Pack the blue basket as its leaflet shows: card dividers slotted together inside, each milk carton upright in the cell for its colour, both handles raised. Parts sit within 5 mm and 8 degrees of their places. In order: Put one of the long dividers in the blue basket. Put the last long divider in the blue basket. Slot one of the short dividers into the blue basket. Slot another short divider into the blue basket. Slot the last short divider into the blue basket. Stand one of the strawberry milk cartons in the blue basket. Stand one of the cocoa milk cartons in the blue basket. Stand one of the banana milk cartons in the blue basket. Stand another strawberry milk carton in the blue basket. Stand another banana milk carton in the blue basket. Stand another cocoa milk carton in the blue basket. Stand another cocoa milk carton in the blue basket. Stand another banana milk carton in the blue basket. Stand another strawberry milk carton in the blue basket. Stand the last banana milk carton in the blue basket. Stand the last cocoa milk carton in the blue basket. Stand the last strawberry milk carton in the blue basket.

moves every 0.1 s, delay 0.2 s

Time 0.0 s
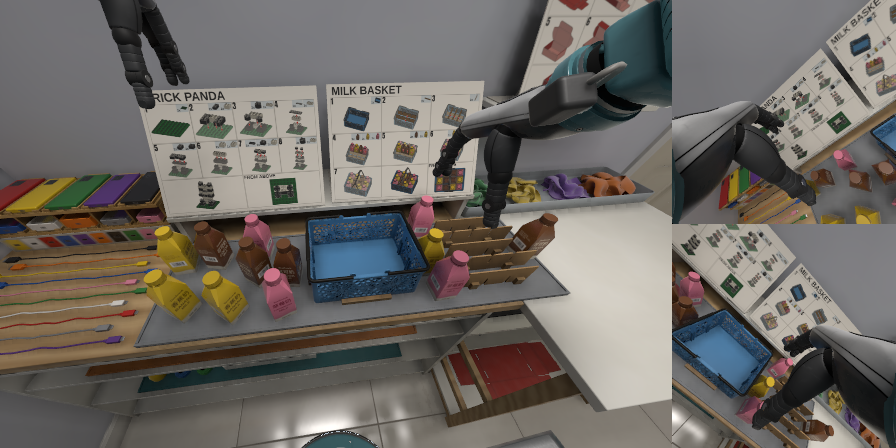C544 R545547314500600500482500598096t515488623i521606624m504606625e610538294 L444519335500600500518500402096t515512623i521394624m504394625e405520279

hold
R503502503t500506501i500494501m500494500
R509506509t500511501i500489501m500488500e514500487
R516512515500501500500t500511501i500488501m500488500e523499477
R521517519t500512500i500488500m500488500e526501471
R525521524t500512500i500489500m500488500e525507470
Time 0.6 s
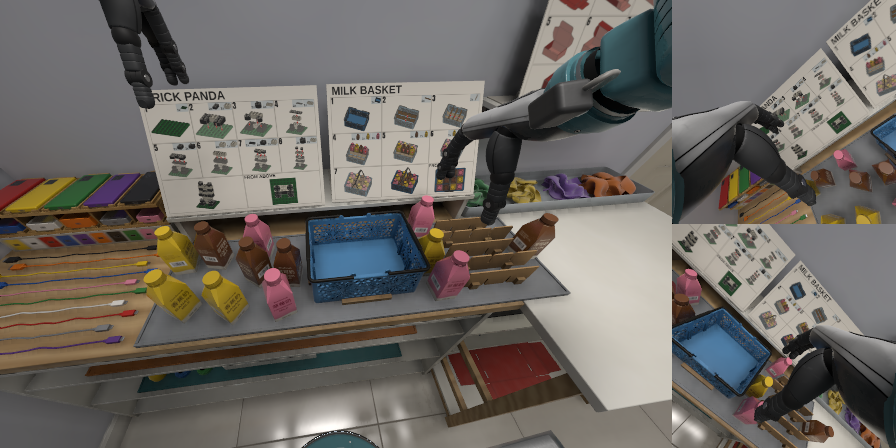C544 R548549317500600500482500598086t515496624i521597626m504598625e613538292 L444519335500600500518500402096t515512623i521394624m504394625e405520279

R529524529500501500500t500512500i500489500m500488500e522510471
R531525532t500512500i500489500m500488500e518511474
R532523532501501500500t500511500i500489500m500488500e514509477
R532523531501502500500t500510500i500488500m500488500
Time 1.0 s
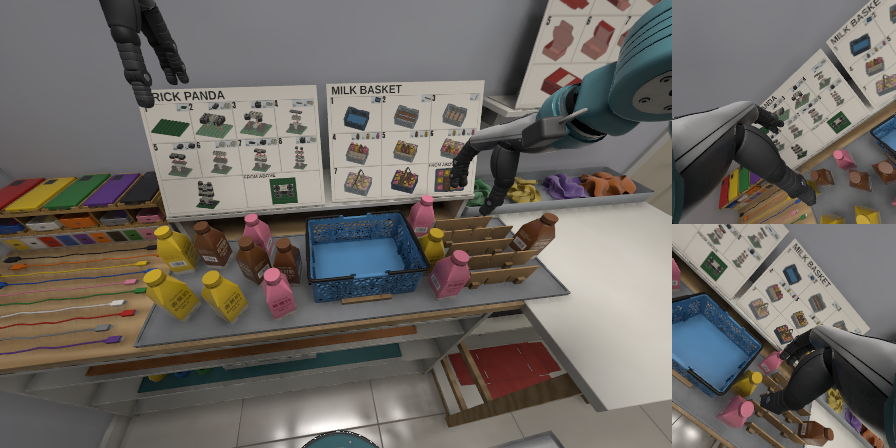C544 R559558327500600499484501599058t515510624i521583626m504583625e623541280 L444519334500600500518500402096t515512623i521394624m504394625e405520279

R532523531t500509500i500494500m500495500
R532525532t500503500i500495500m500495500
R532527533501501500500t500503500
R532528533501502500500i500497499m500498499
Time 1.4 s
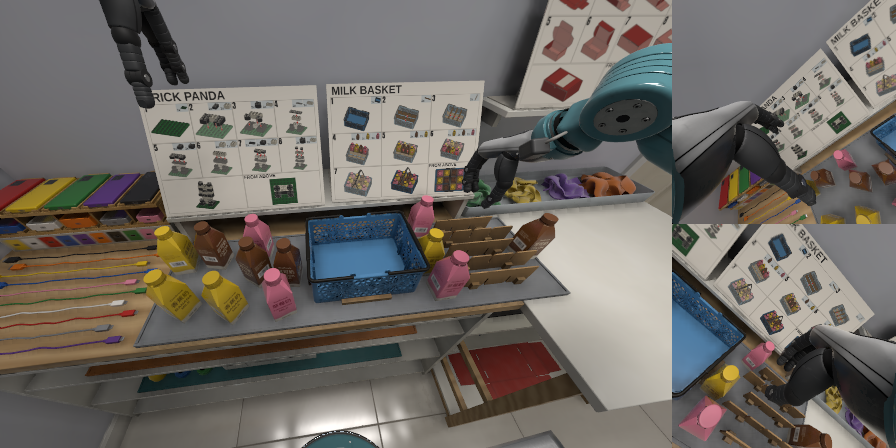C544 R572568341500600500485500599034t515522625i521571626m504571625e628544272 L444519335500600500518500402096t515512623i521394624m504394625e405520279

R531527532t500507499i500494499m500497499
R526530527500501500500t500502500i500499500m500499500
R520536521i500502501m500500501
R513539515
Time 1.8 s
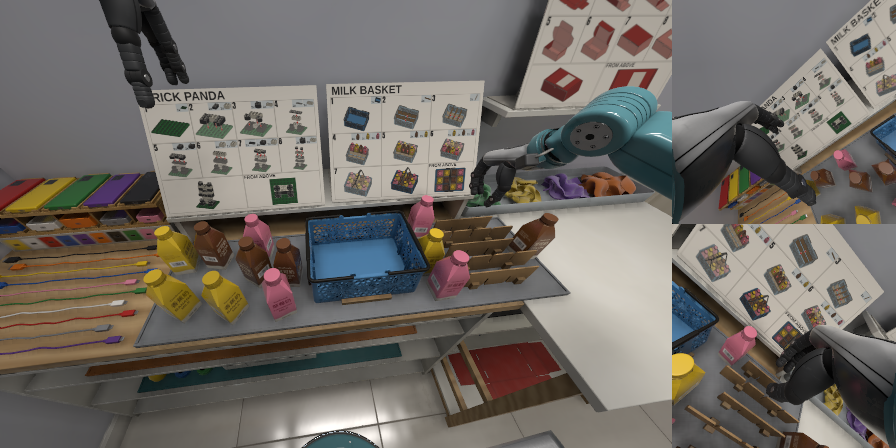C544 R586579354500600500487500599026t515526624i521566625m504568625e628546270 L444519335500600500518500402096t515512623i521394624m504394625e405520279

R508539509i500502500m500501500
R504532504
R503523502
R503513501
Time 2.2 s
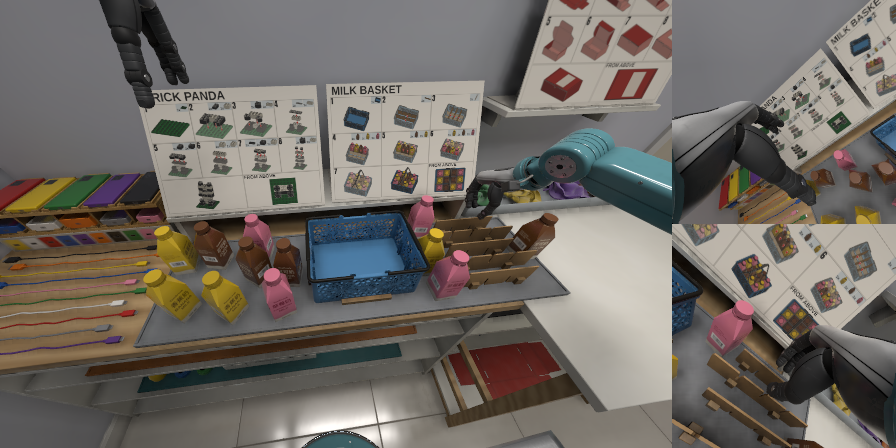C544 R591596360500600499487501599028t515525624i521569626m504569625e627550271 L444519335500600500518500402096t515512623i521394624m504394625e405520279

hold
hold
hold
R499505500t500504500i500496500m500497500
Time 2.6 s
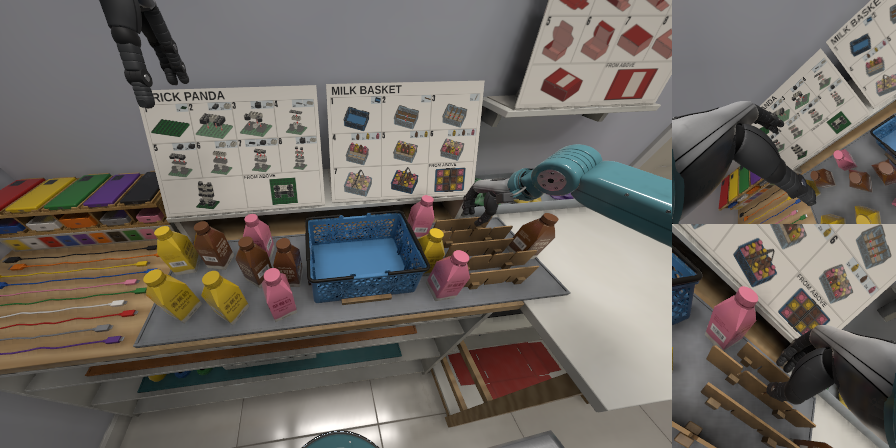C544 R592600360500600500487500599029t515525625i521569625m504569625e628551271 L444519335500600500518500402096t515512623i521394624m504394625e405520279

R498511500t500505500i500495500m500495500
R498519500t500504500i500495500
R498523500t500506499i500497499m500499500
R498524500t500501500i500499500m500499500
R498522500
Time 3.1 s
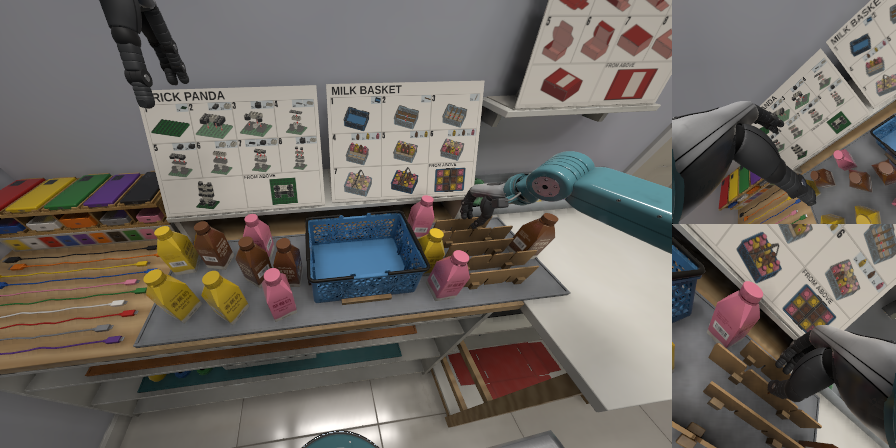C544 R591605360500600500488500599020t515529625i521565625m504565625e627552271 L444519335500600500518500402096t515512623i521394624m504394625e405520279

R499518499
R500512498
R500506498t500499500
hold
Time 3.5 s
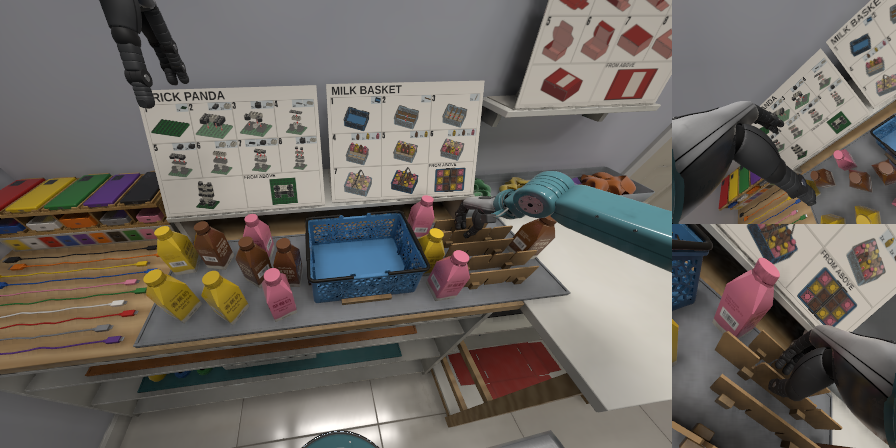C544 R591614360500600500488500599018t515531624i521564625m504564625e626555272 L444519335500600500518500402096t515512623i521394624m504394625e405520279

hold
hold
Rt500505500i500495500m500495500
hold
Rt500505500i500494500m500495500
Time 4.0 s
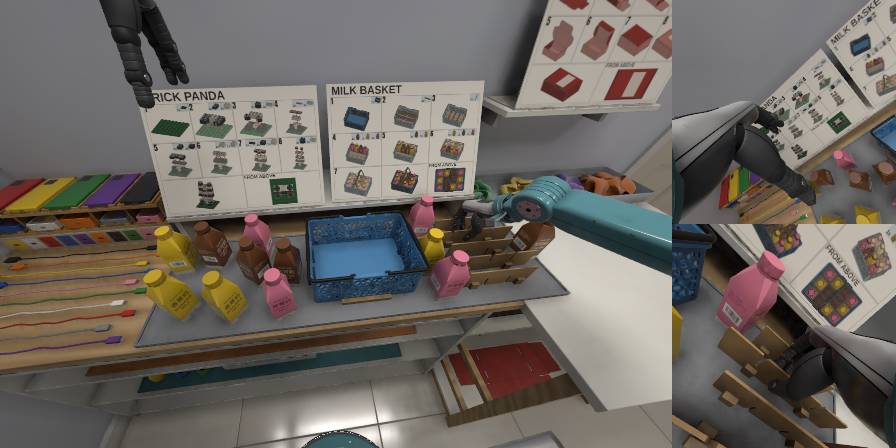C544 R591615360500600500487500599019t515530624i521564625m504564625e627556271 L444519335500600500518500402096t515512623i521394624m504394625e405520279

Rt500505500i500494500m500495500
Rt500504500i500494500m500495500
Rt500505500i500494500m500495500
Rt500505500i500495500m500495500
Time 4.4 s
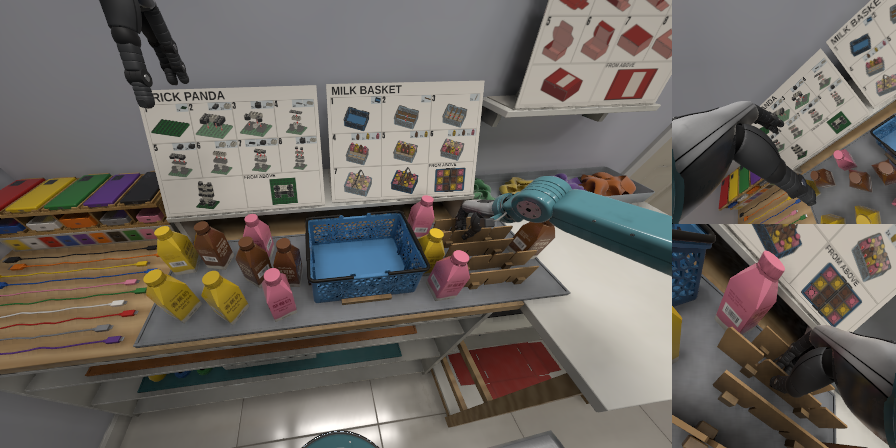C544 R591615360500600500488500599005t515536625i521556626m504557625e627556271 L444519335500600500518500402096t515512623i521394624m504394625e405520279

Rt500501499i500498499m500500499
R500501500t501512495i499491496m500497498
Rt503522490i498485492m500494496
Rt504531485i498483490m500491495
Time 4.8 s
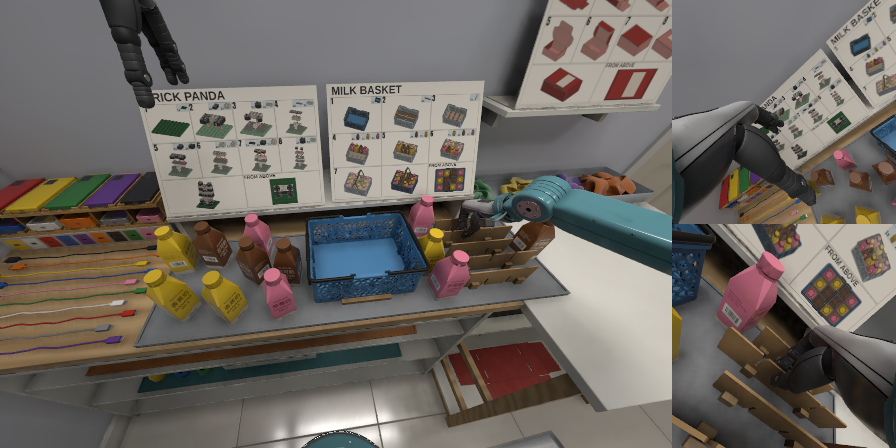C544 R591615360500600500488500599000t515538625i521552626m504554625e627556271 L444519335500600500518500402096t515512623i521394624m504394625e405520279

Rt504529486m501493496
Rt504529487i500481491m501492497
Rm501492496
Rt503528487
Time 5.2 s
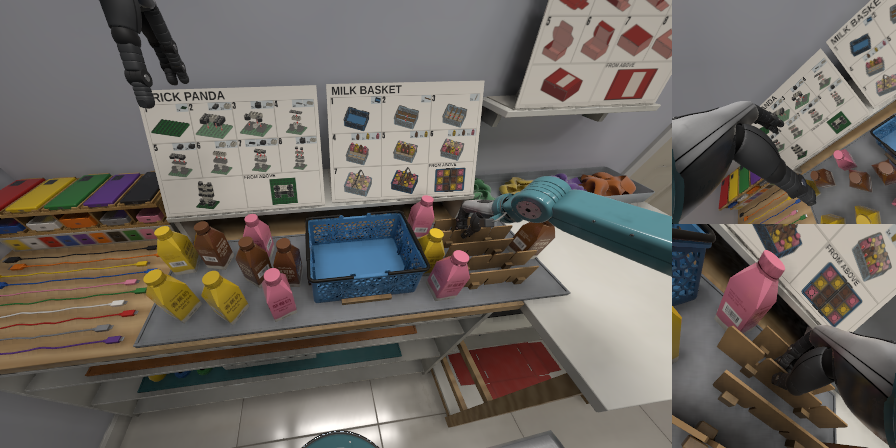C544 R591616360500600500488500599000t516540624i522552625m504552624e626556271 L444519335500600500518500402096t515512623i521394624m504394625e405520279

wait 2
R500495500
R499489500
R499481499
R499475499500501500500
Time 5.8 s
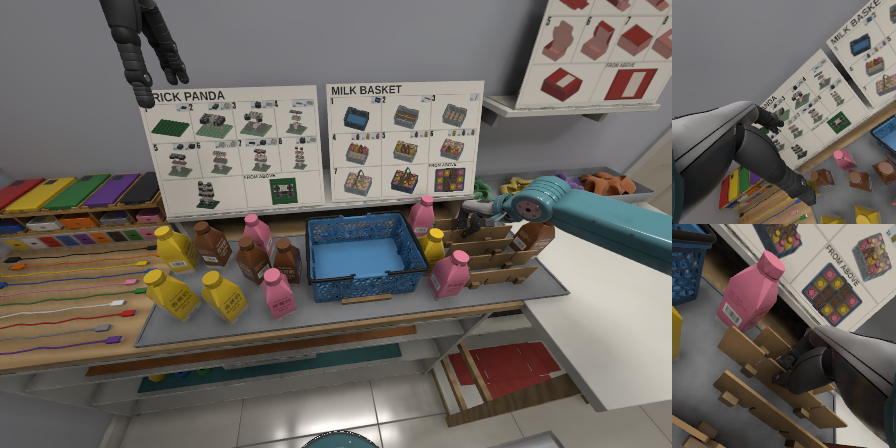C544 R590615360500600500487500599000t515541624i520552626m504553625e627555271 L444519335500600500518500402096t515512623i521394624m504394625e405520279

R499471500e502489499
R499469500
R499468499
R499468499
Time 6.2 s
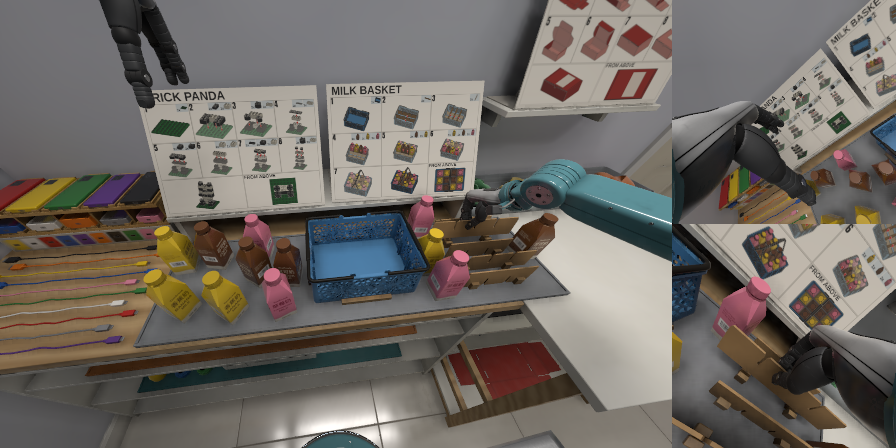C544 R590605360500600500488500599000t515541624i520552626m504553625e627552271 L444519335500600500518500402096t515512623i521394624m504394625e405520279

R500467499
R501466499
R501467500
R501469501
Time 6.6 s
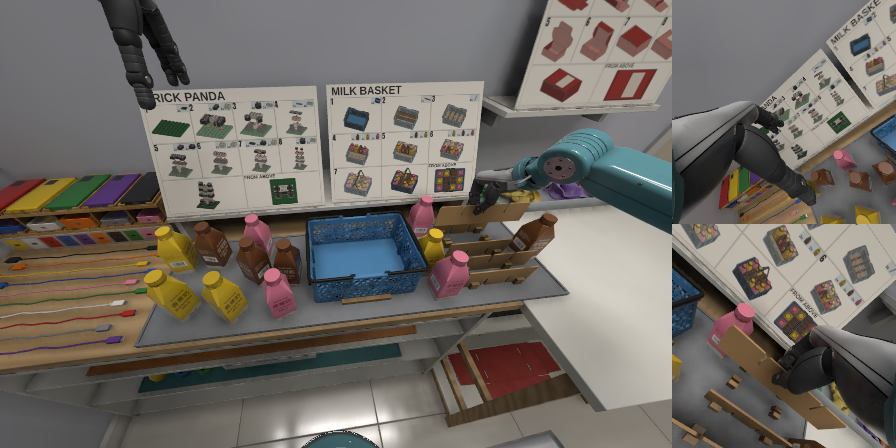C544 R590592359500600500488500599000t515541624i520552626m504553625e628549271 L444520335500600500518500402096t515512623i521394624m504394625e405520279

R501472502
R501475502
R501481502
R500488502
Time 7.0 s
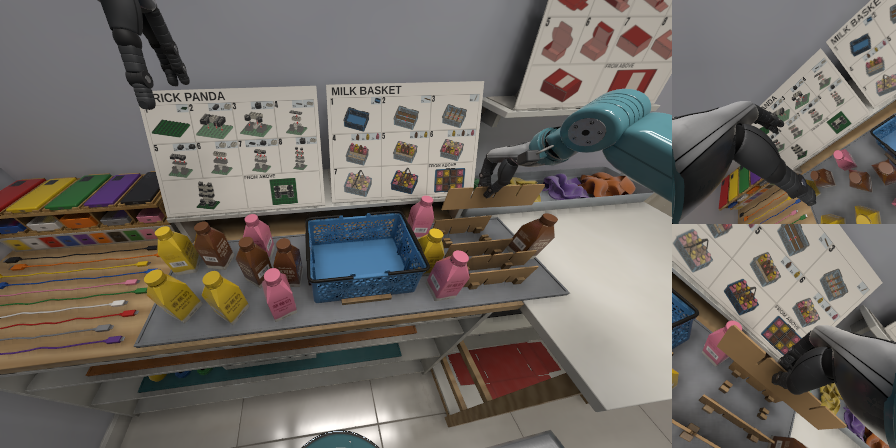C544 R590578359500600500488500599000t515541624i520552626m504553625e627547273 L444520335500600500518500402096t515512623i521394624m504394625e405520279

R500494501
Rt503527487i499479490m501490495
hold
hold
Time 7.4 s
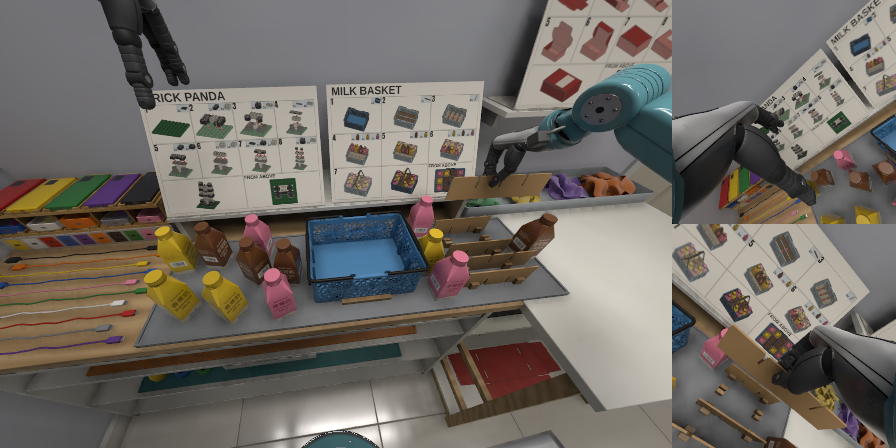C544 R590573360500600500488500599000t515541624i520552626m504553625e626547275 L444520335500600500518500402096t515512623i521394624m504394625e405520279

R491500499
R481500497
R470501495
R462501494
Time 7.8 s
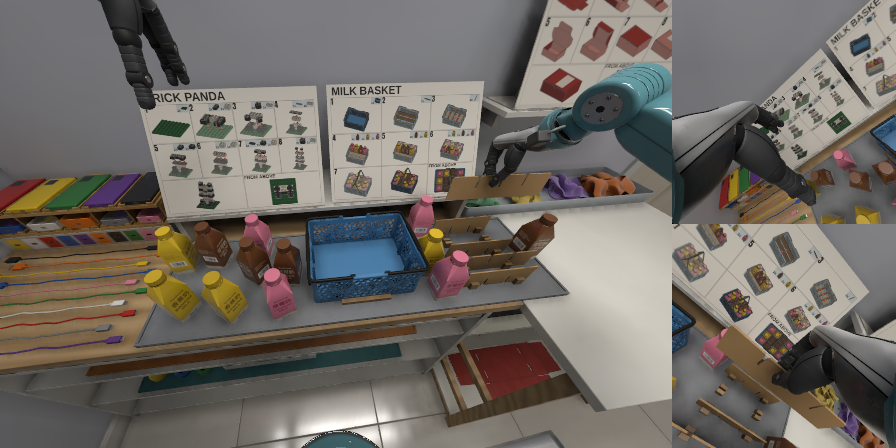C544 R589572360500600500488500599000t515541624i520552626m505553625e626547275 L444520335500600500518500402096t515512623i521394624m504394625e405520279

R455502493e489502517
R451503492
R449501492
R449499492
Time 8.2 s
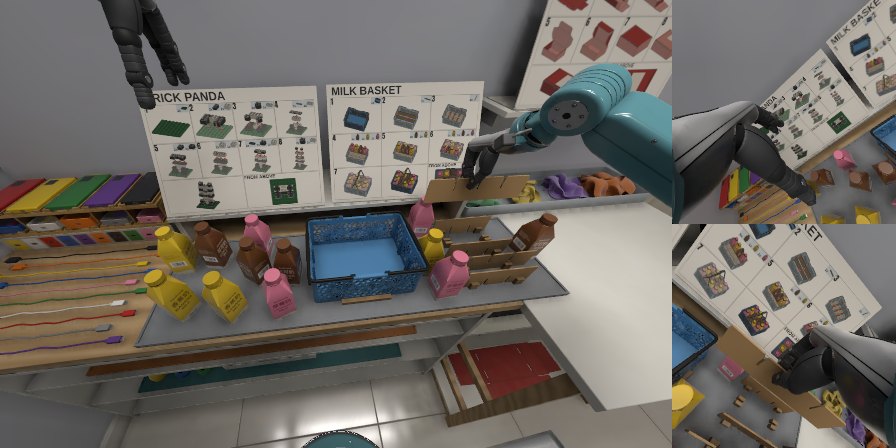C544 R574573357500600500488500599000t515541624i520552626m505553625e622548281 L444519335500600500518500402096t515512623i521394624m504394625e405520279

R450499491
R451500491
R451500491
R450500491
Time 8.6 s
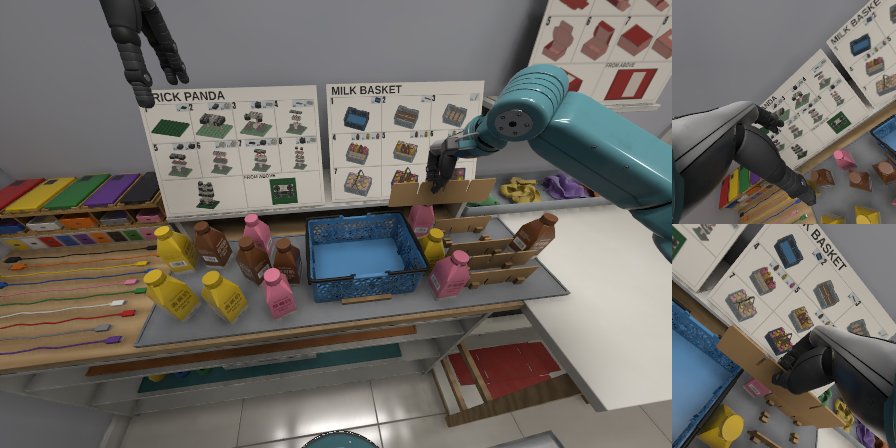C544 R553573354500600500488500599000t515541624i520552626m505553625e613550291 L444519335500600500518500402096t515512623i521394624m504394625e405520279

R450500493e465499524
R452501494
R453503493
R456505492
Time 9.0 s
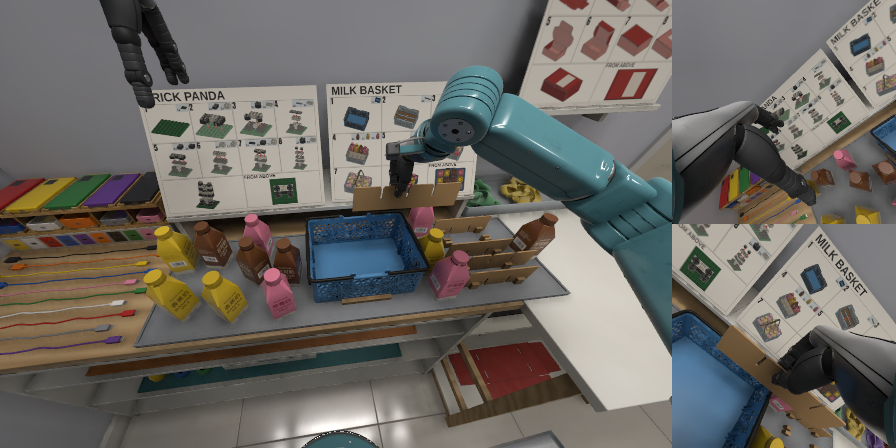C544 R531573350500600500488500599000t515541624i520552626m505553625e599551302 L444519335500600500518500402096t515512623i521394624m504394625e405520279

R466513494
R477520496
R487522498
R493518499
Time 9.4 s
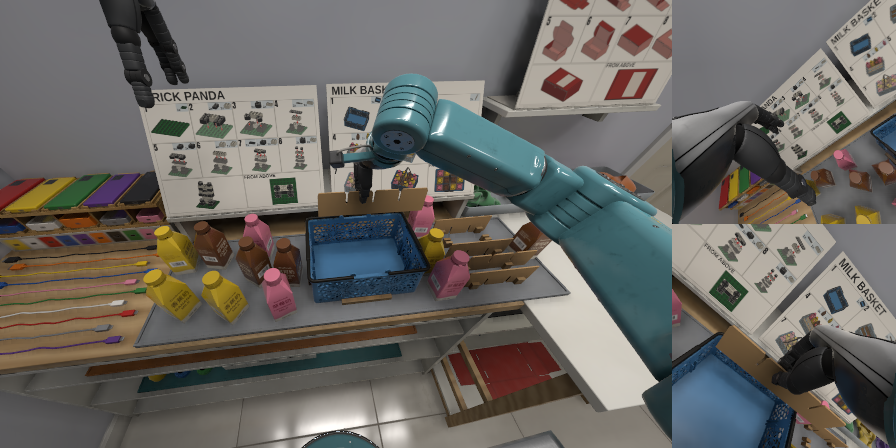C544 R514575347500600500488500599000t515541624i520552626m505553625e584552309 L444519335500600500518500402096t515512623i521394624m504394625e405520279

R497511499
hold
Rt504526487i499480490
hold
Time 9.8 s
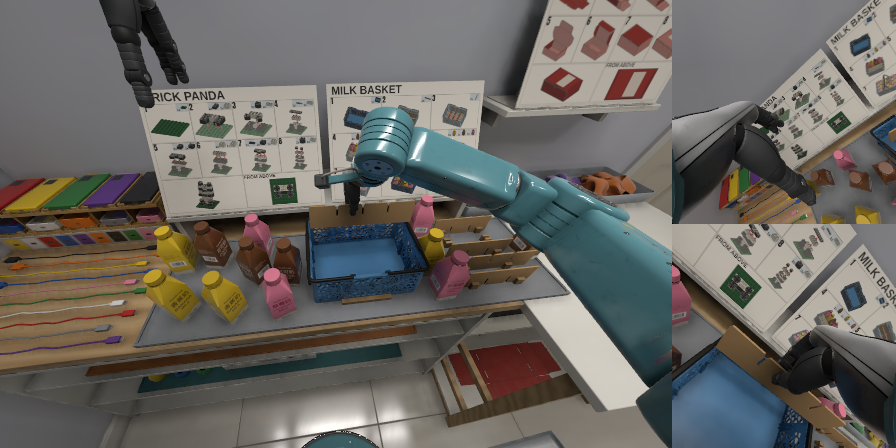C544 R510583347500600500488500599000t515541624i520552626m505553625e582556309 L444519335500600500518500402096t515512623i521394624m504394625e405520279

R500501500
R500503499501500500500
R499505499503500500500
R498509498504500499500
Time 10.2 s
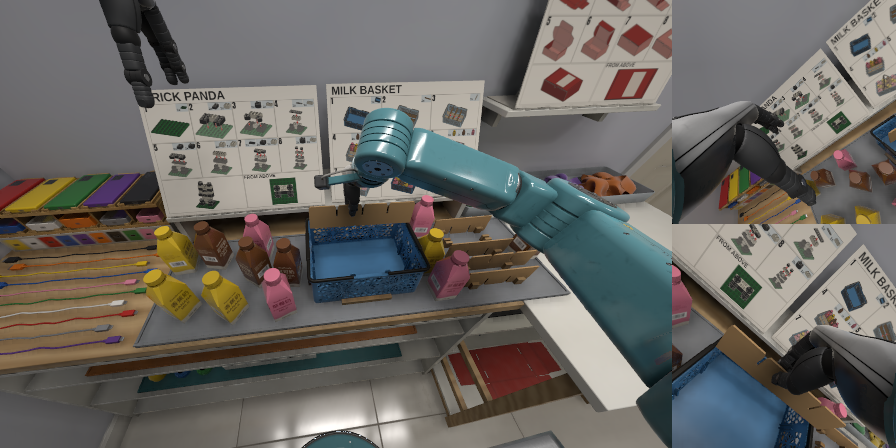C544 R510583347500600500488500599000t515540624i520552626m505553624e582556309 L444519335500600500518500402096t515512623i521394624m504394625e405520279

R497511497505500499500
R497510497504500499500
R498507498503500499500
R499504499
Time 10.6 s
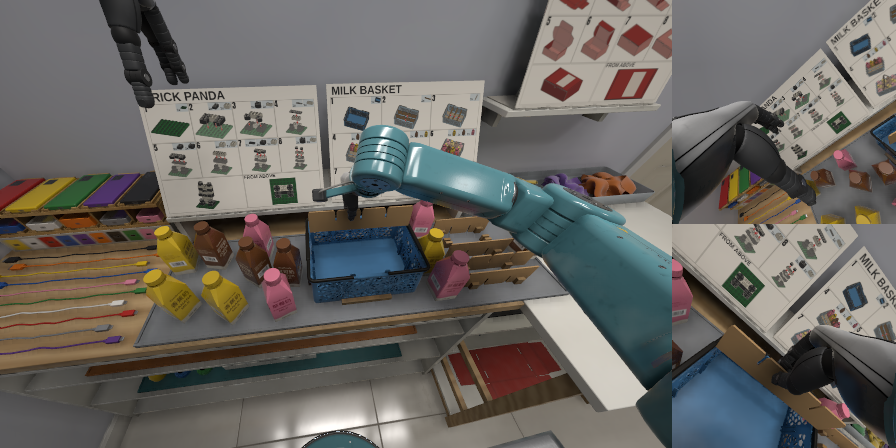C544 R509586346501600505488495599000t515540624i520552625m505553624e582558308 L444519335500600500518500402096t515512623i521394624m504394625e405520279

hold
hold
hold
R501501500
R501502500
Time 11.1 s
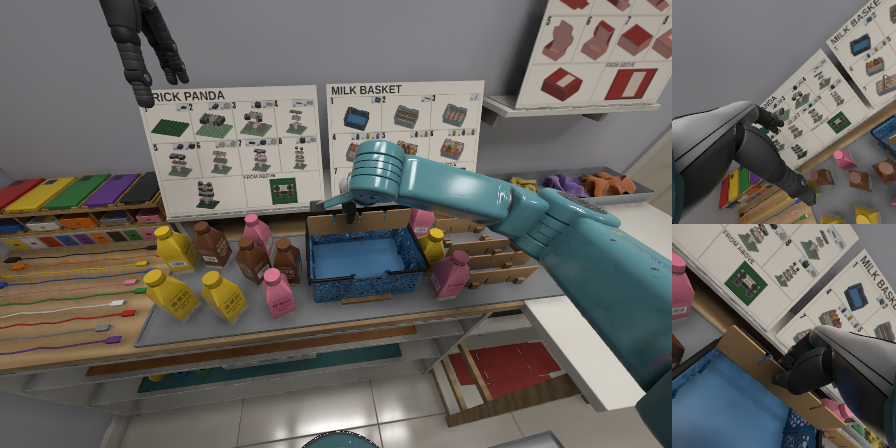C544 R508588346502600508488492599000t515540624i520552625m505552624e582559308 L444519335500600500518500402096t515512623i521394624m504394625e405520279

R502502500500500501500
R501502500
hold
R500500500500499500500
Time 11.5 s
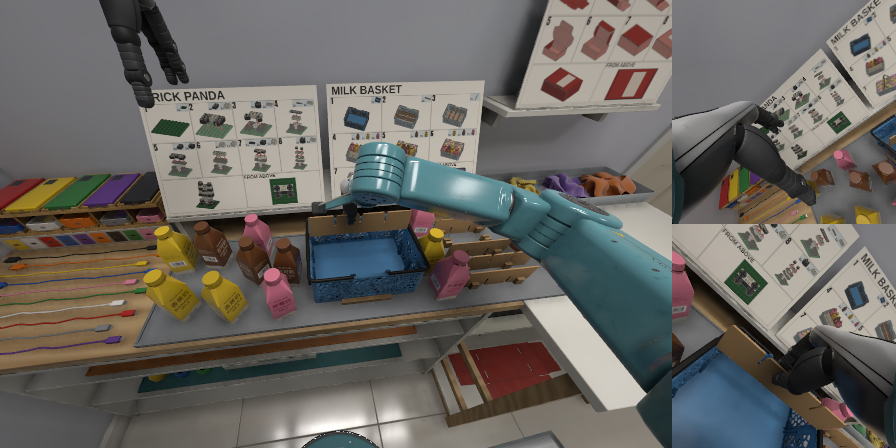C544 R509589346501600508488492599000t515540624i520552625m505553624e582560308 L444519335500600500518500402096t515512623i521394624m504394625e405520279

Rt504526488m500490494
hold
hold
R500501500
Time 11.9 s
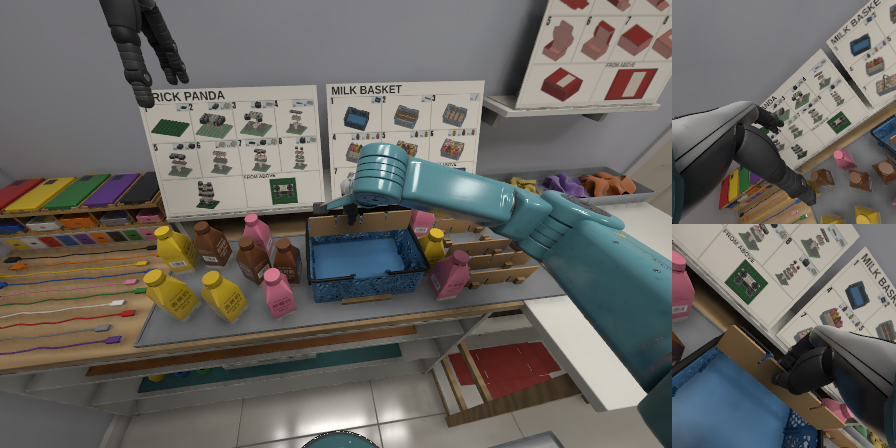C544 R509589346501600508487492599000t515540624i520552625m504552624e583560308 L444519335500600500518500402096t515512623i521394624m504394625e405520279

R500502500
R500503500
R499503500
R500503500e500498500
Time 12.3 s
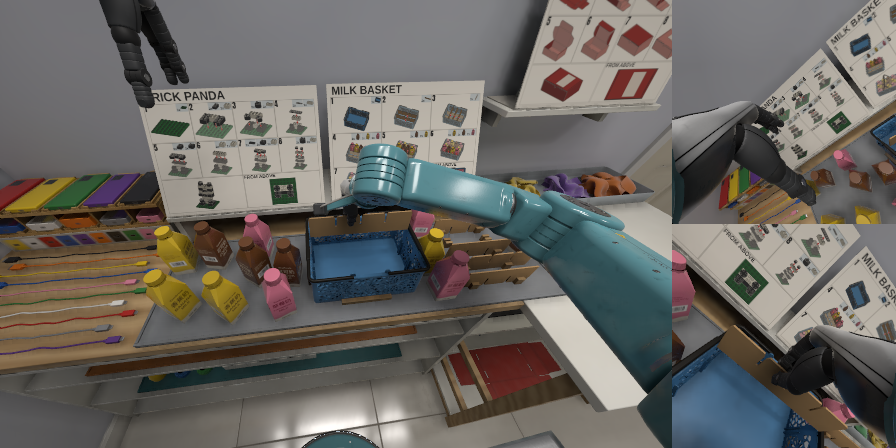C544 R509590346501600508487492599000t515540624i520552625m504552624e583560308 L444519335500600500518500402096t515512623i521394624m504394625e405520279

R501504500e501498500
R501504500
R500503500500500499500
R500503500
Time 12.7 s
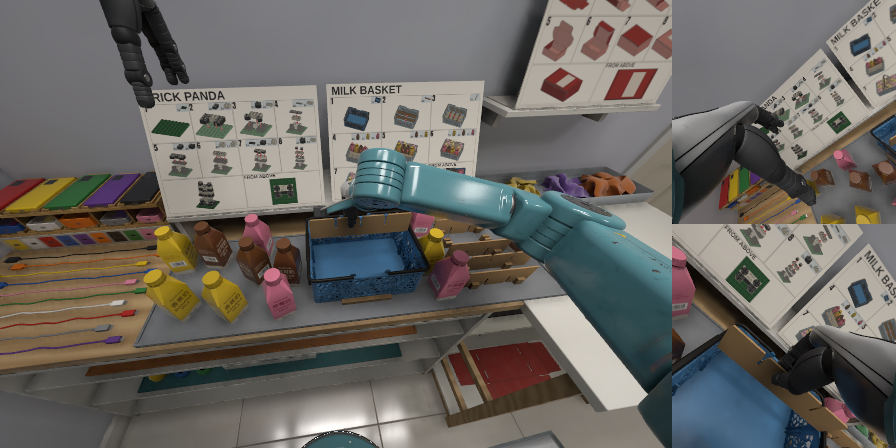C544 R509591346501600508488492599000t515540624i520552625m504552624e583560307 L444519335500600500518500402096t515512623i521394624m504394625e405520279

hold
R500502501
R501502501
R501502500
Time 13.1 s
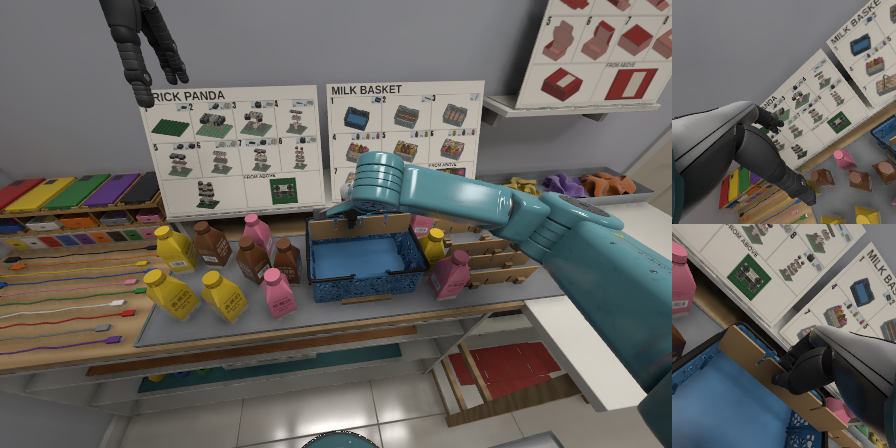C544 R509592346502600508487492599000t515540624i520552625m504552624e583560307 L444519334500600500518500402096t515512623i521394624m504394625e405520279

hold
hold
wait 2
R500500501500499501500t502526488m501491495
hold
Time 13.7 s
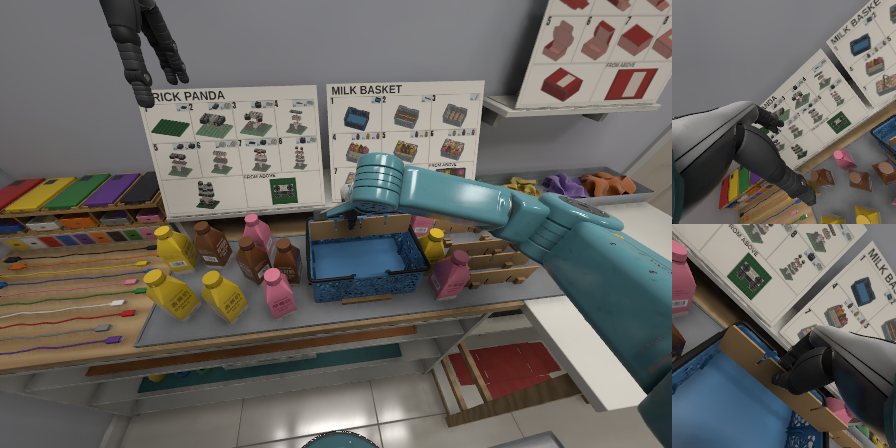C544 R509593346502600508487492599000t515540624i520552625m504552624e583561307 L444519335500600500518500402096t515512623i521394624m504394625e405520279

R500500500500499501500
R500500500499499501500
hold
R500500500500500501500
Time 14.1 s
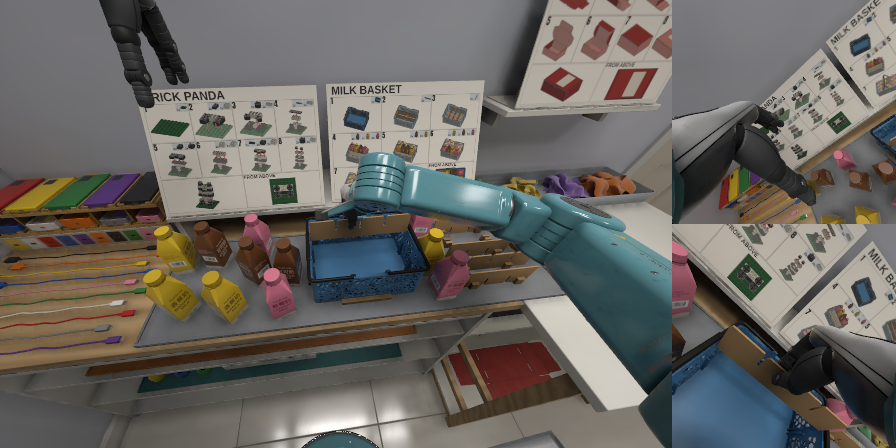C544 R509593346501600508486492599000t515540624i520552625m504552624e584561307 L444519334500600500518500402096t515512623i521394624m504394625e405520279

hold
hold
R500501499
R500502499
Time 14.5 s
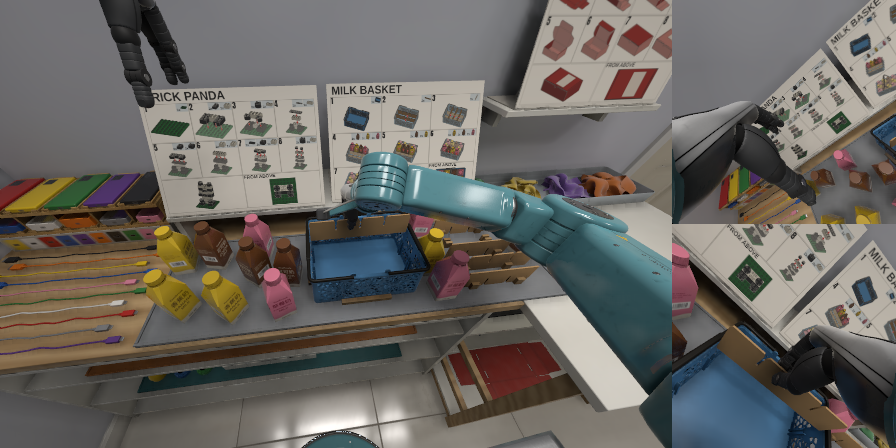C544 R509593346499600507486493599000t515540624i520552625m504552624e584561307 L444519334500600500518500402096t515512623i521394624m504394625e405520279

R500504499
R500505499
R500506499500501500500
R500507500
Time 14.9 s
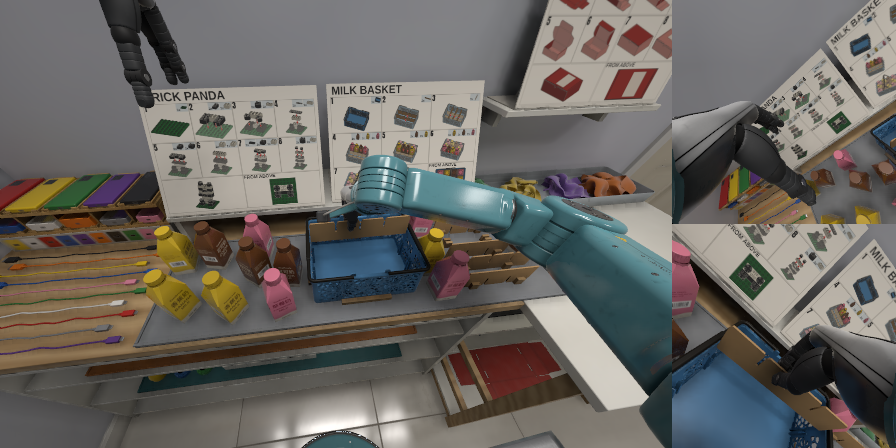C544 R509594346499600507486493599000t515540624i520552625m504552624e584562307 L444519334500600500518500402096t515512623i521394624m504394625e405520279

R500507501
R500507501
R500507500
R500507499
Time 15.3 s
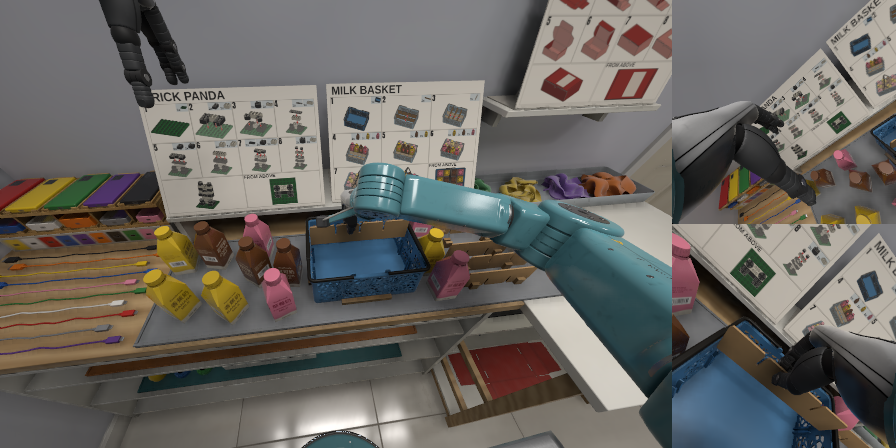C544 R509597346499600508487492599000t515540624i520552625m504552624e584563306 L444519334500600500518500402096t515512623i521394624m504394625e405520279

R500506499
R500505500
R500503501
R500502501
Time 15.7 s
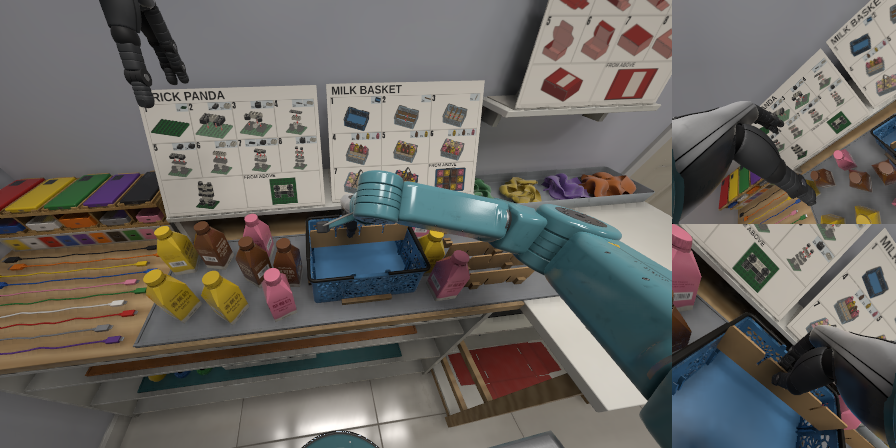C544 R509599345500600507487493599000t515540624i520552625m504552624e584565306 L444519334500600500518500402096t515512623i521394624m504394625e405520279

R500502500
hold
hold
hold
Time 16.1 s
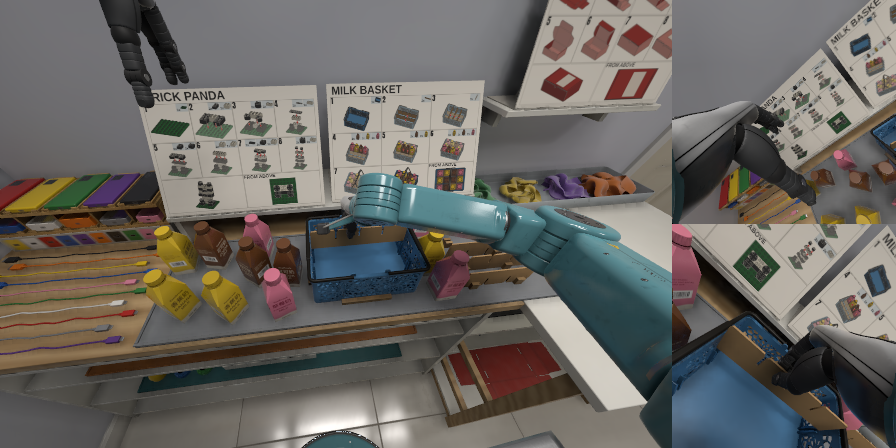C544 R509600346499600507487493599000t515540624i520552625m504552624e584565305 L444519334500600500518500402096t515512623i521394624m504394625e405520279

hold
R500501501499500500500
R500502501
R500503501
R500504500
R499505500
